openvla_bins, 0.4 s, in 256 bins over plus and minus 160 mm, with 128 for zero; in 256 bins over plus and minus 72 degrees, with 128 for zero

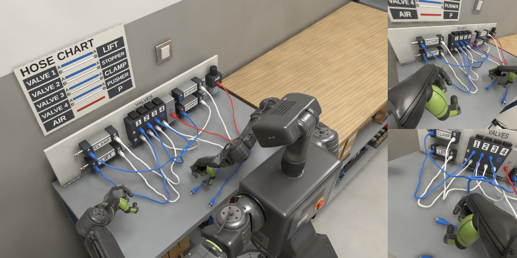R 23 206 1369, -27 87 41, -73 -46 51, 15, tips 17 26 107, 17 68 108, 6 44 74, -10 41 66, -22 39 60. L -194 237 1153, 63 29 72, 46 61 -64, 14, tips 17 -26 106, 17 -68 108, 6 -43 74, -10 -40 66, -22 -39 60. Base. Camera 1147, -4 -71 -70

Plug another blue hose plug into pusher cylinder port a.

126 132 129 128 129 129 39 128 128 128 128 128 128 128 128 128 128 128 128 128 128 128 128 128 128 128 128 128 39 128 128 128 128 128 128 128 128 128 128 128 128 128 128 128 128 128 128
